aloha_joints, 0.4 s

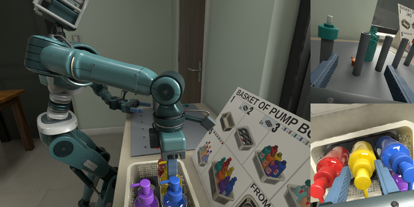R joints 66 121 -87 75 -73 76 -19, 102 -737 941, 0 0 -100, -49 -87 0, 42. L joints 40 8 -95 100 -52 -37 -89, 339 -228 895, 51 -86 0, -86 -51 0, 80. Torso joints 380. Base. Camera -114 -1010 1241, 52 78 -34, 82 -57 -4
[0.702, 0.133, -1.659, 1.752, -0.903, -0.639, -1.546, 0.73, 1.152, 2.112, -1.518, 1.302, -1.279, 1.332, -0.328, 0.38, 0.380, 0.000, 0.000, 0.000]

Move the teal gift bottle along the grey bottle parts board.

[0.702, 0.133, -1.659, 1.752, -0.903, -0.639, -1.546, 0.73, 1.084, 2.152, -1.351, 1.308, -1.268, 1.459, -0.312, 0.38, 0.380, 0.000, 0.000, 0.000]
